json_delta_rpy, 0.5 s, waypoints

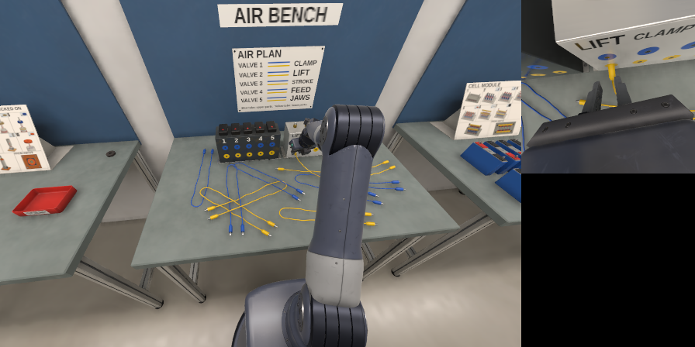R 694 -104 81, 50 8 -86, 16 -99 0, 26. Base. Camera 21 144 657, 69 -8 -72, -11 -99 0

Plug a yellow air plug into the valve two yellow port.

{"arm": {"position": {"x": -24.1, "y": 36.2, "z": -3.3}, "rotation": {"roll": -0.1, "pitch": 0.1, "yaw": 39.9}}, "base": {"forward": 0.3, "left": 0.0, "turn_left": 0.0}}
